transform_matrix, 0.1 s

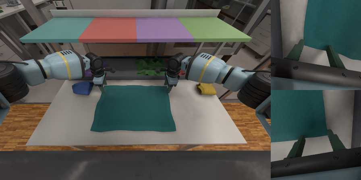R 599 -215 829, 0 0 -100, 100 0 0, 60. L 602 211 828, 0 0 -100, -100 0 0, 60. Base. Head 0 52. Camera 177 0 1332, 62 0 -78, 0 -100 0
right matrix: 0.000 1.000 0.003 0.599 1.000 0.000 -0.005 -0.215 -0.005 0.003 -1.000 0.829; gripper: 0.060
left matrix: -0.002 -1.000 0.003 0.602 -1.000 0.002 0.001 0.211 -0.001 -0.003 -1.000 0.828; gripper: 0.060
base: 0.000 0.000 0.000
head: -0.001 0.899

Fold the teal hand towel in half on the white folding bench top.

right matrix: 0.000 1.000 0.003 0.599 1.000 0.000 0.000 -0.214 0.000 0.003 -1.000 0.821
left matrix: -0.002 -1.000 0.003 0.603 -1.000 0.002 0.001 0.211 -0.001 -0.003 -1.000 0.821
head: -0.001 0.898
